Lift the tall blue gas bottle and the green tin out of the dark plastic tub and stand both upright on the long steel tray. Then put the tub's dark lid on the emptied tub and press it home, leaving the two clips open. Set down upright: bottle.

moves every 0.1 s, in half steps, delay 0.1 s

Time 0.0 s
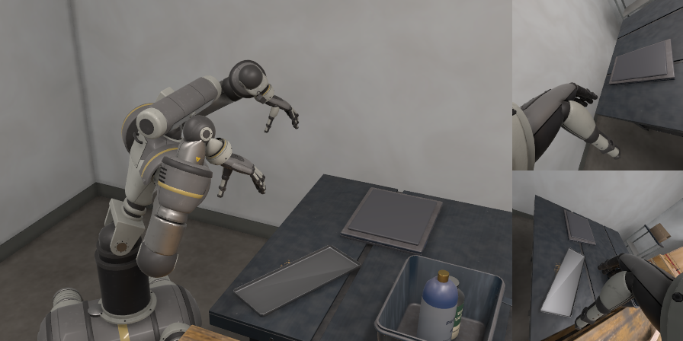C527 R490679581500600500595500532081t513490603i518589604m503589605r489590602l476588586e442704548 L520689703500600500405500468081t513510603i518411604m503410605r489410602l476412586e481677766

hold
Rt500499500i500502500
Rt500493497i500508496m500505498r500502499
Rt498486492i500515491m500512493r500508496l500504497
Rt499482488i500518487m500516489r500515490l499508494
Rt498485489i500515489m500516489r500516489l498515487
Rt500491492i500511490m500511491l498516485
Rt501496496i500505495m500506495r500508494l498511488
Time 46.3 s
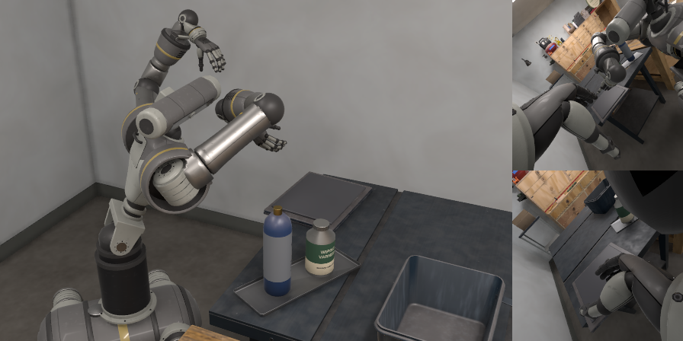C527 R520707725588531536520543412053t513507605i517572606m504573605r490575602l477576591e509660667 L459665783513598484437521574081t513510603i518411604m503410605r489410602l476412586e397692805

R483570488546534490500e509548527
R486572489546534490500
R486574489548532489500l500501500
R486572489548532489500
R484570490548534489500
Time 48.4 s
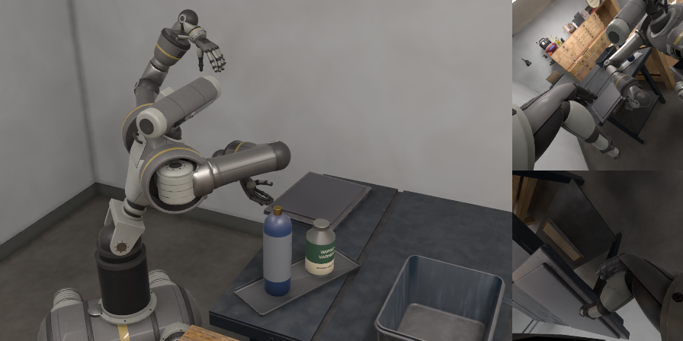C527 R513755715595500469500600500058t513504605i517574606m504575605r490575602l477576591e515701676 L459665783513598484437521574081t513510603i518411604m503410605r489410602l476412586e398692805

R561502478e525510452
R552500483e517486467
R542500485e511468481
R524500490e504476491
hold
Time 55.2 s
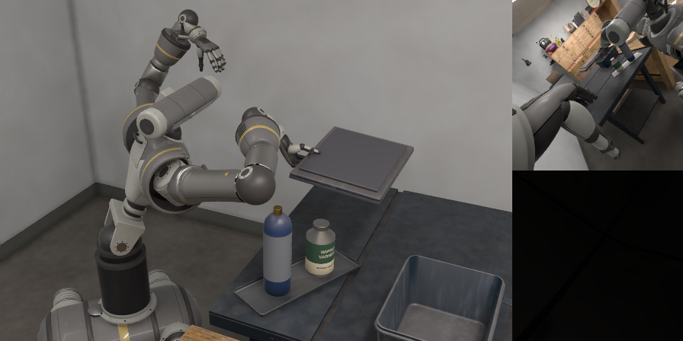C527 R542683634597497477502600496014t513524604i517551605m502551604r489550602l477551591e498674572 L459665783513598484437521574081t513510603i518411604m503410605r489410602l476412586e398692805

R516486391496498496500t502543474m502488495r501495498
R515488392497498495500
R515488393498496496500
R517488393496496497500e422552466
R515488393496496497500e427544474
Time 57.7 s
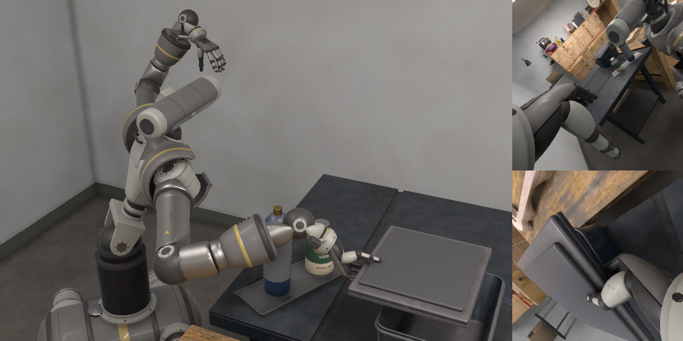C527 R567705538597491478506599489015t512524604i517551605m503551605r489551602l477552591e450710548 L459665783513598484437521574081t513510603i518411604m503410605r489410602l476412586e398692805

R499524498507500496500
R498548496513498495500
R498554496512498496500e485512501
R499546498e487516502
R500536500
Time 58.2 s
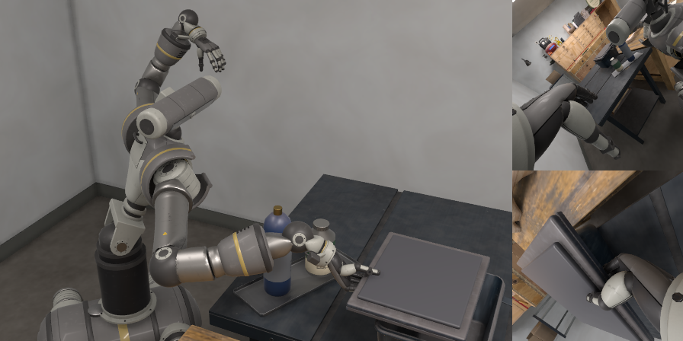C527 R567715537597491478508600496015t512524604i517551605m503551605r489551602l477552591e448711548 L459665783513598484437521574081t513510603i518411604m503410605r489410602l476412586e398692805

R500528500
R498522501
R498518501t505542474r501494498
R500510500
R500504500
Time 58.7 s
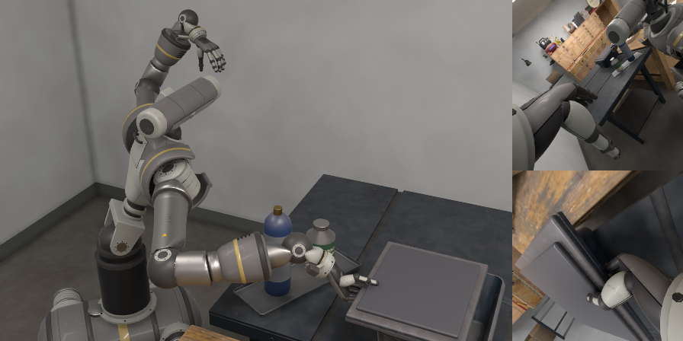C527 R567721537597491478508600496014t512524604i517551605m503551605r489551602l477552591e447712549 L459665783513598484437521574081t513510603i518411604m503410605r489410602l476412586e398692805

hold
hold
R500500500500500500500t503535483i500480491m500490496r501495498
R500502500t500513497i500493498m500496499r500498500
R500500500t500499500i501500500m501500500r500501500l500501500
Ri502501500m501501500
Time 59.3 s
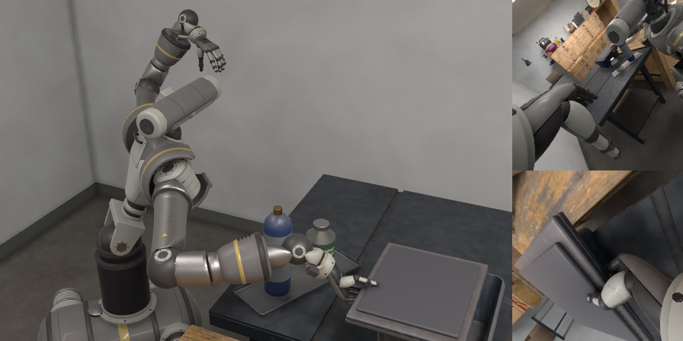C527 R567722537597491478508600496016t511523605i515551605m503552605r489552602l477552591e447712549 L459665783513598484437521574081t513510603i518411604m503410605r489410602l476412586e398692805

Rt500500499i501501500r500501500l500502500
R498498501i500501500m500501500r500501500
R484496508500492500500t500498500i500503500m500503500r500503500l500503500
R469496518500484500500t500495500i500506500m500507500r500507499l500507500
R462498522500482500500t501493500i501510499m500512499r500509500l500510501
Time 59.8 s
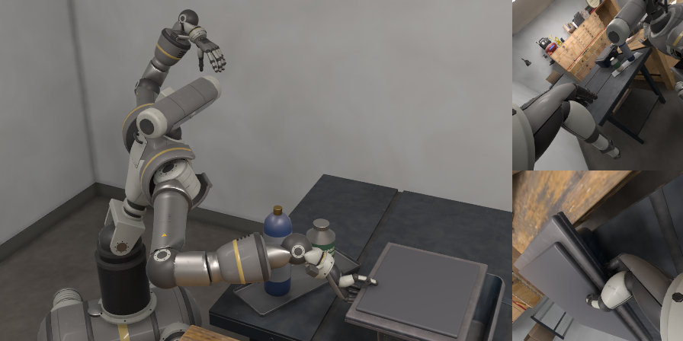C527 R566722538598491480508600496020t512521604i517555606m504554605r489554602l477554591e445713549 L459665783513598484437521574081t513510603i518411604m503410605r489410602l476412586e398692805

R462498522500482500500t501492500i501511499m500512500r500511500l500512501e460512505
R462498522500480500500t501492500i501511499m500511500r500511500l499513500e461514506
R463498521500480500500t500491500i500510500m500510500r500511500l500512499e465510506
R472500516500486500500t500493500m500506500e471508506
R483498511500490500500m500503500l500503500
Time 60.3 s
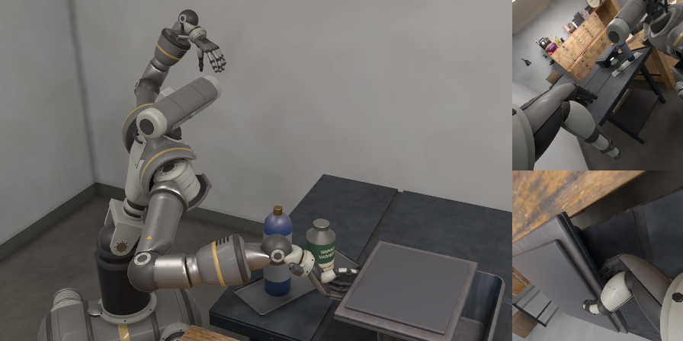C527 R556721544600491498509600498047t513510604i518570605m504570605r489569602l477572592e434716550 L459665783513598484437521574081t513510603i518411604m503410605r489410602l476412586e398692805

R492498506
hold
hold
hold
R497480499488494504500t500497500i500503500m500502500r500503500l500502499
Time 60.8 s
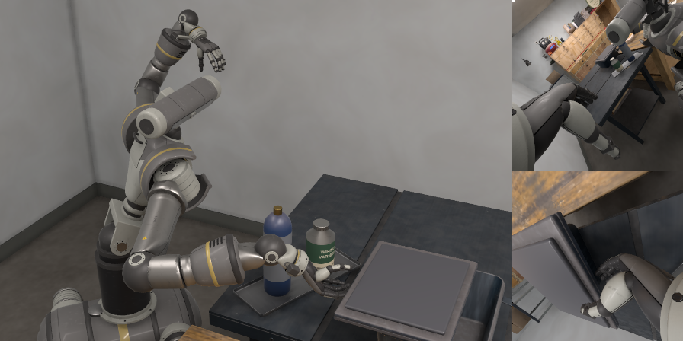C527 R553721546600491502509600498054t513506604i517573605m504573605r489573602l477576592e432716550 L459665783513598484437521574081t513510603i518411604m503410605r489410602l476412586e398692805

R494458501476486506500t500493500i500506500m500506500r500507500l500505498
R493440504463480507500t500490500i500509500m500509500r500509500l500507497
R493430504454474510500t500489500i500511500m500511500r500510500l500508496e512478494
R496438500449472510500t500489499i500509499m500511500r500510500l500508496e520480495
R498452496449472510500t500490497i501512496m500511498r500511498l500509495e518480495
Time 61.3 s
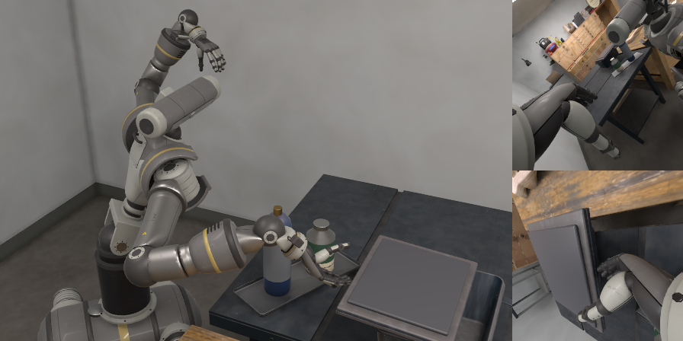C527 R552707547598501520505595469078t512494604i517586605m503584605r489584602l477583588e433711549 L459665783513598484437521574081t513510603i518411604m503410605r489410602l476412586e398692805

R503462496449472510500t500490495i500510495m500511496r500512496l500510494
R505464497449472510500t500491496m500509496r500509495l500507495
R513470495449472510500t500494497
R526476494449472510500i500501499
R545488491449472510500
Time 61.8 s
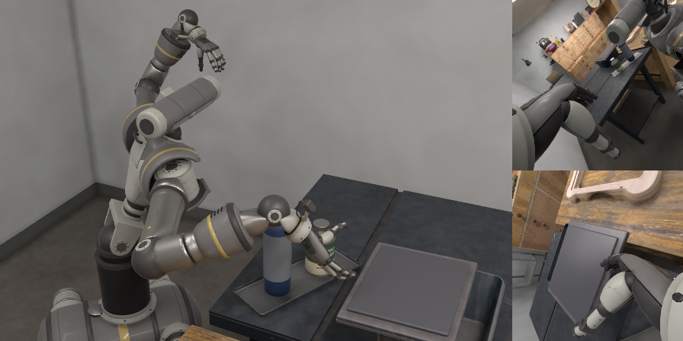C527 R553699546589525540511571431081t512482600i517597600m503597601r489597598l477594581e439705548 L459665783513598484437521574081t513510603i518411604m503410605r489410602l476412586e398692805

R559498488447472511500e560486499
R570504487449472510500
R576506486449472510500
R579510487449474510500
R579510487449474510500
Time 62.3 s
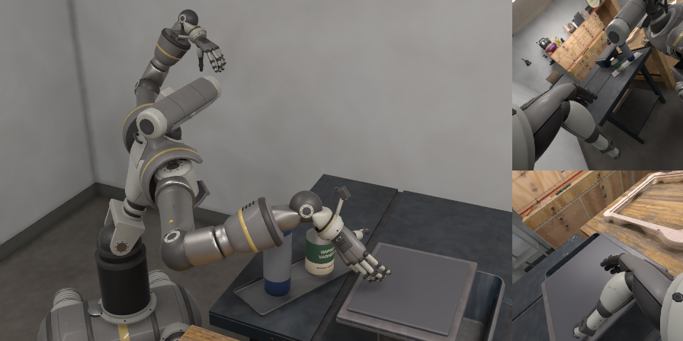C527 R570700543573553543528534410081t513482599i517597599m503598601r489598597l477594581e455700548 L459665783513598484437521574081t513510603i518411604m503410605r489410602l476412586e398692805

R577508488449472510500
R575508489449474510500
R564508490457478508500
R550506493465482506500
R533504494477488503500
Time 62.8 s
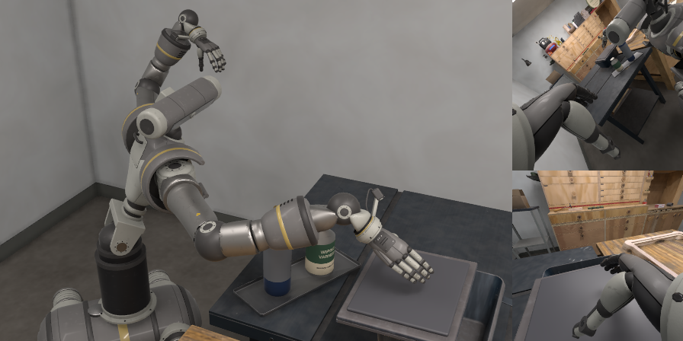C527 R590703540558576529550496413081t513482599i517597599m503598601r489598597l477594581e477697554 L459665783513598484437521574081t513510603i518411604m503410605r489410602l476412586e398692805

R521502496486494503500
R511500499494496501500
R504500500497498499500
hold
hold
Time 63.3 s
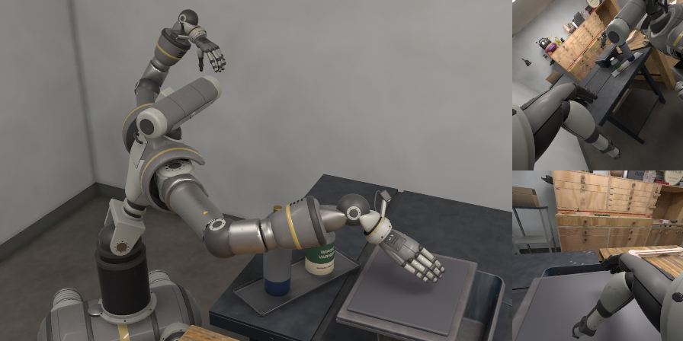C527 R593703539556578526553490416081t513482599i517597599m503598601r489598597l477594581e480696556 L459665783513598484437521574081t513510603i518411604m503410605r489410602l476412586e398692805

hold
R492520502
R482540505500498500500
R480548505
R483544506
R491534505500498500500
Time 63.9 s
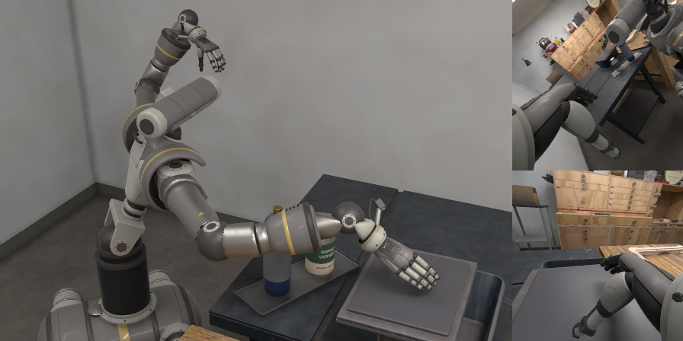C527 R590710540556578526553490416081t513482599i517597599m503598601r489598597l477594581e475697553 L459665783513598484437521574081t513510603i518411604m503410605r489410602l476412586e398692805

R496522500
R502512499
R504506498
R512506494r499500501
R520506490
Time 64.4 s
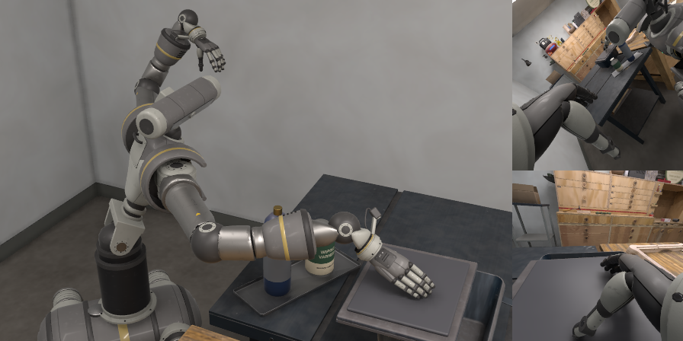C527 R589715540556578526554489417081t513482599i517597599m503598601r490598597l477594581e473697553 L459665783513598484437521574081t513510603i518411604m503410605r489410602l476412586e398692805

R526504489
R528504488501502502500r498498501
R528504488
R528504488r497498501
R528506488503500501500r497498501
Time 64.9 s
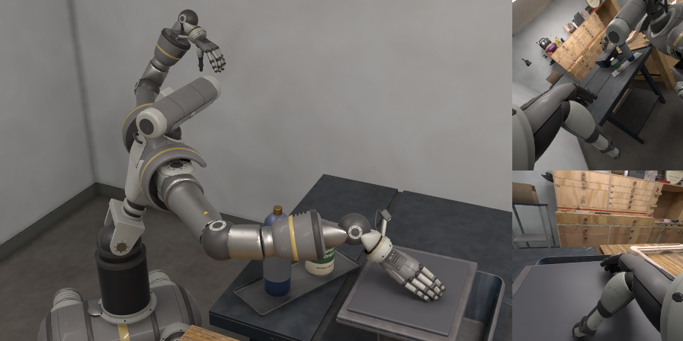C527 R595715538556579525553489416081t513481599i517597599m503598601r491599597l477594581e480698555 L459665783513598484437521574081t513510603i518411604m503410605r489410602l476412586e398692805

R528506488
R528506488
R529508487r496498502
R528508488
R526508489r496497502e531492520
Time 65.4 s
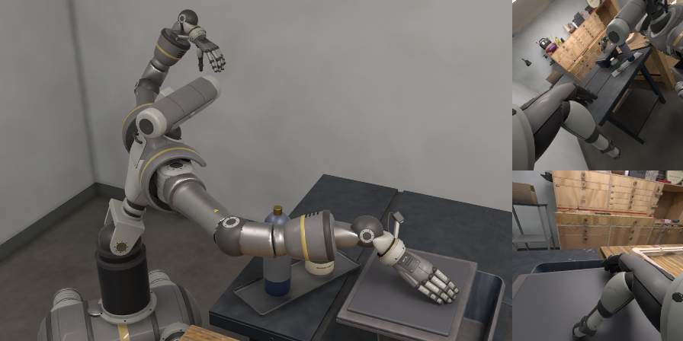C527 R601715535557578525553489416081t513481599i517597599m503598601r491599597l477594581e488698560 L459665783513598484437521574081t513510603i518411604m503410605r489410602l476412586e398692805

R521510489
R516510492r496496502
R511510495r496496502
Rr496495502
hold
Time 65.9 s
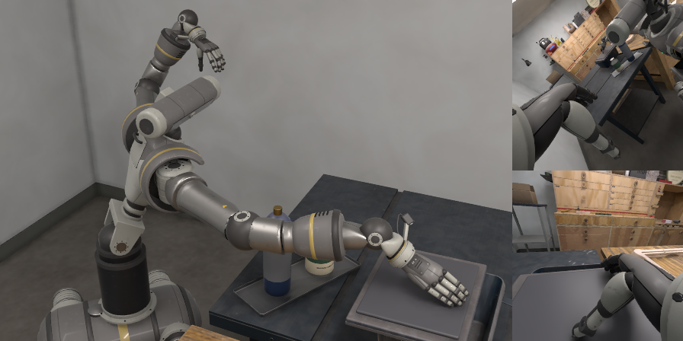C527 R606715533557578525553489416081t513481599i517597599m503598601r490599597l477594581e494697564 L458665783513598484437521574081t513510603i518411604m503410605r489410602l476412586e398692805

Rr495495501
hold
R503510501t499501500
hold
Rr495495503
R498508501503502501500
R477494507
R454478515498500501500
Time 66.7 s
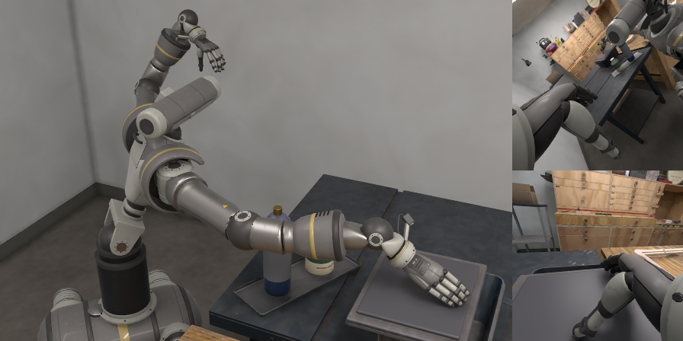C527 R606715533557578525553489416081t513481599i517597599m503598601r490599597l477594581e493697563 L459665783513598484437521574081t513510603i518411604m503410605r489410602l476412586e398692805

R429472518492500497500
R417476522486500494500r500501500l500502499
R408488522483500493500r502503499
R406496523480500492500t501500500
R412504520480500492500r502502499l501500500
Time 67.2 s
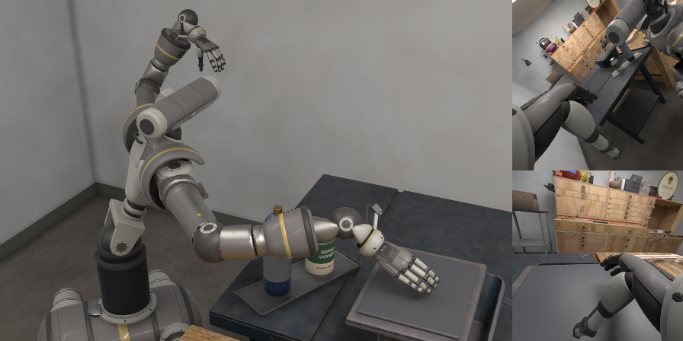C527 R587710537560578517552479417081t512482599i517597599m503598601r487596599l476595580e471698552 L459665783513598484437521574081t513510603i518411604m503410605r489410602l476412586e398692805

R424510518481498494500r502501499
R444518513487498497500
R462526508
R483532502500500500500e481508498
R499532498
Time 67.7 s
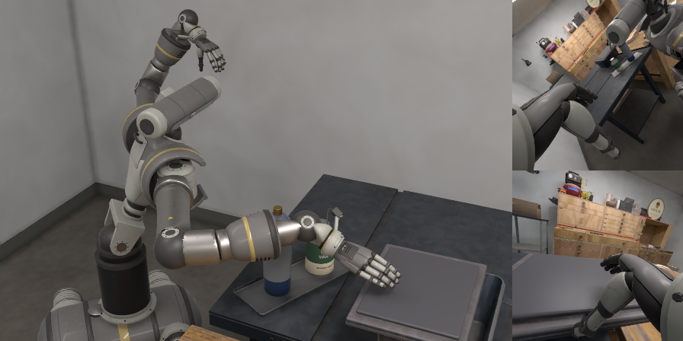C527 R569713541564577507551465421081t513482599i517597599m503598601r490598598l477595580e451698548 L459665783513598484437521574081t513510603i518411604m503410605r489410602l476412586e398692805

R512520494
R520510490
R522502491
R521500492
R519500493
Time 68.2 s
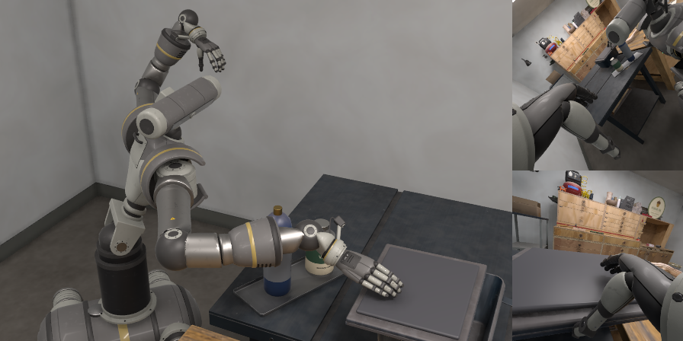C527 R572717539564577507551465421081t513482599i517597599m503598601r490598597l477595580e453699548 L459665783513598484437521574081t513510603i518411604m503410605r489410602l476412586e398692805

R518502491
R512502494
Rt499500500
hold
hold
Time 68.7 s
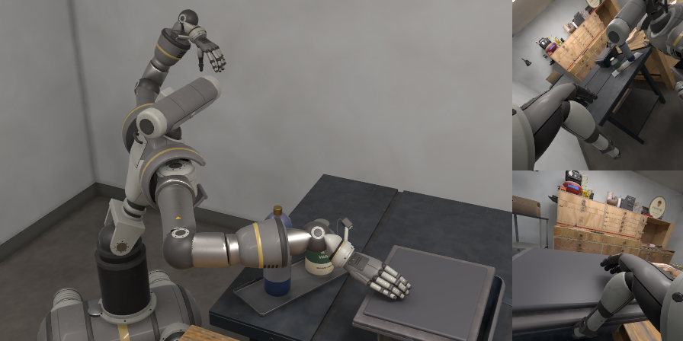C527 R576717538564577507551465421081t513481599i517597599m503598601r490598597l477595580e457699548 L459665783513598484437521574081t513510603i518411604m503410605r489410602l476412586e398692805

hold
R493500490
R487500484
R495500482
R509502487
R521502489
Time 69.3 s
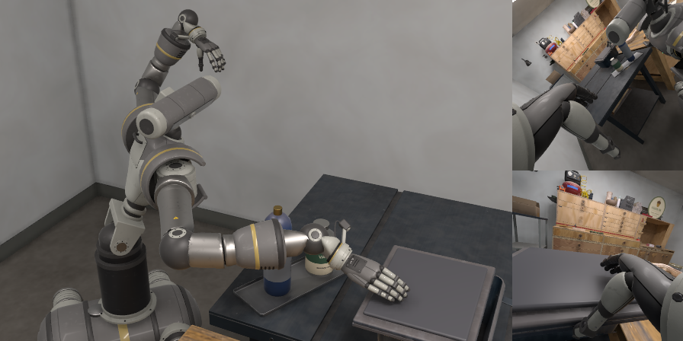C527 R575717534564577507551465421081t512481599i517597599m503598601r490598597l477595580e456699548 L459665783513598484437521574081t513510603i518411604m503410605r489410602l476412586e398692805

R528500488t501500500
R526500489
R522502491
R517500494
R513500495t500501501
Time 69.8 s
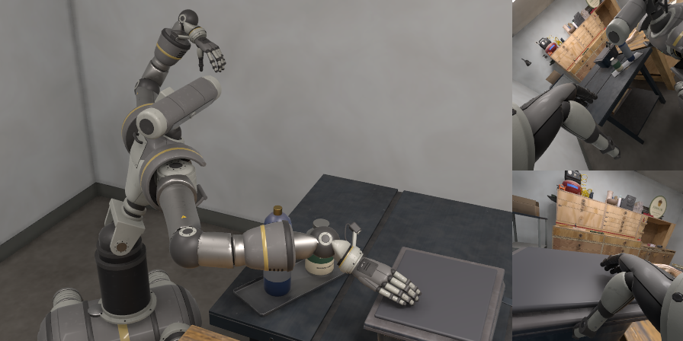C527 R580718532564577507551465421081t513481598i517597599m503598601r490598597l477595580e461698549 L459665783513598484437521574081t513510603i518411604m503410605r489410602l476412586e398692805

hold
hold
hold
R502500499
R504500498
R505500497
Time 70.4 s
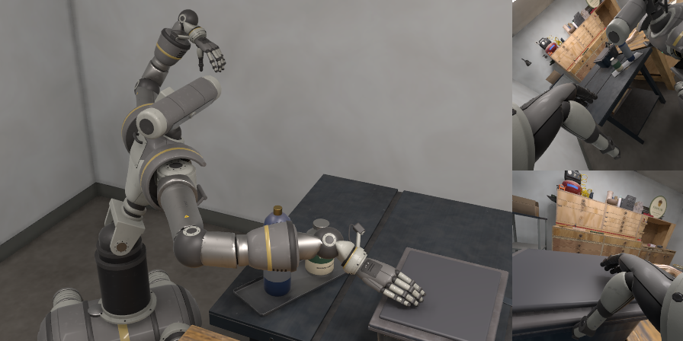C527 R582718531564577507551465421081t513481599i517597599m503598601r490598597l477595580e463698550 L459665783513598484437521574081t513510603i518411604m503410605r489410602l476412586e398692805

Rt500502500
hold
hold
hold
R496492504
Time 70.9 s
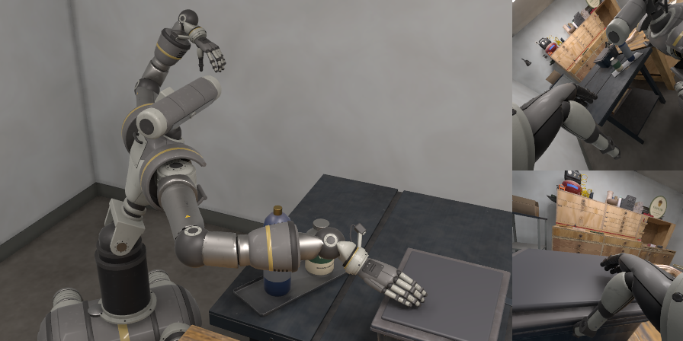C527 R583718531564577507551465421081t513482599i517597599m503598601r490598597l477595580e464698550 L459665783513598484437521574081t513510603i518411604m503410605r489410602l476412586e398692805

R489482505
R493468504503500501500t500499500
R504462500505500502500
R523470502511500504500
R541484506514500506500
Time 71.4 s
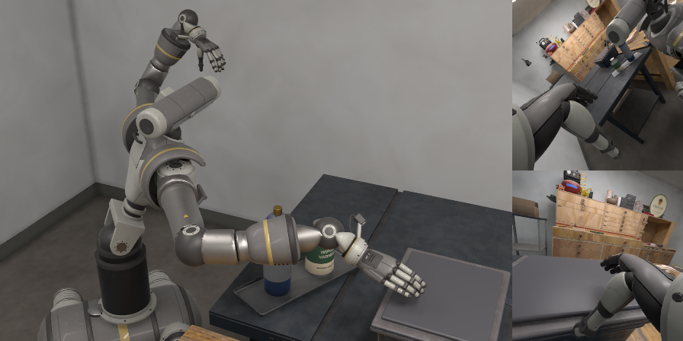C527 R583710532563577510551469420081t513482599i517597599m503598601r490598597l477595580e466698550 L459665783513598484437521574081t513510603i518411604m503410605r489410602l476412586e398692805

R557494507517500507500
R566500507520500508500
R570506505520500508500
R566512502517500507500
R550518497511500504500
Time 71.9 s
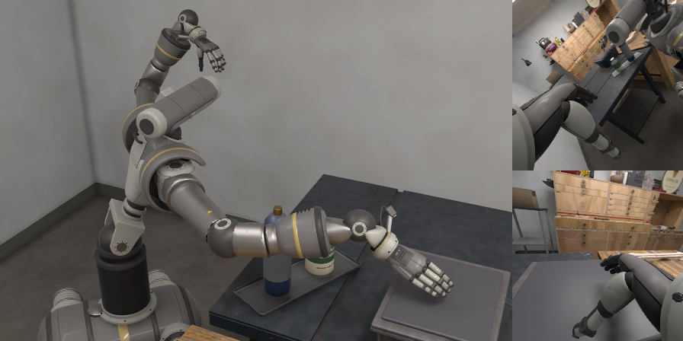C527 R599710534557579523553486416081t513482599i517597599m503598601r490598597l477595580e482697557 L459665783513598484437521574081t513510603i518411604m503410605r489410602l476412586e398692805

R533520494505502502500
R517520494
R507518496
R501512497500500500500
R499504498
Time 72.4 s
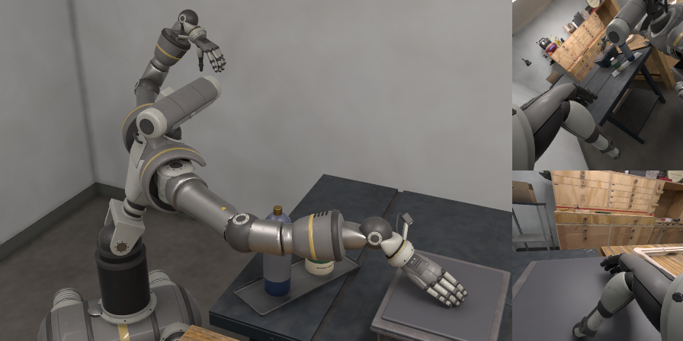C527 R605715533556579526553490416081t513482599i517597599m503598601r490598597l477595580e493697563 L459665783513598484437521574081t513510603i518411604m503410605r489410602l476412586e398692805

hold
hold
R500508500
R501514502
R503520501
R505526502t497500500
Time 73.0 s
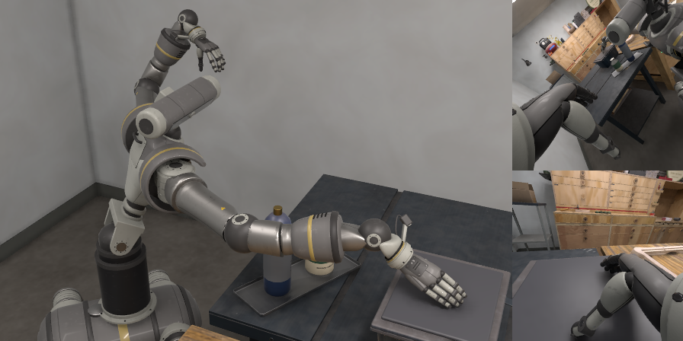C527 R604716533557578526553490416081t516481599i517597599m503598601r492598597l477595580e492698563 L458665783514598484437521574081t513510603i518411604m503410605r489410602l476412586e398692805

R506530504r497500501
R508532503t494500500r497499501
R511532504t492500500
Rt489500500r494498502
Rt488501500r493497502
Rt487501500r492497502
Rt486501500
